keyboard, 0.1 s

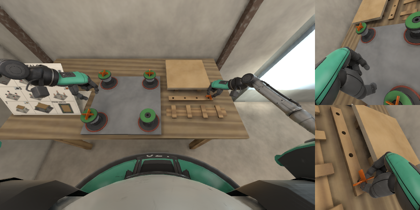R 349 550 415, 0 100 0, -71 0 71, 1, tips 15 36 125, 16 59 125, 7 44 67, -10 42 60, -21 41 54. L -304 382 291, 0 100 0, -70 0 -71, 21, tips 15 -22 124, 15 -72 125, 6 -43 74, -10 -40 66, -21 -39 60. Base. Head 0 55. Camera 577, 0 85 52, 100 0 0

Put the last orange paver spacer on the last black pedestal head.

R> a1 r3 x1
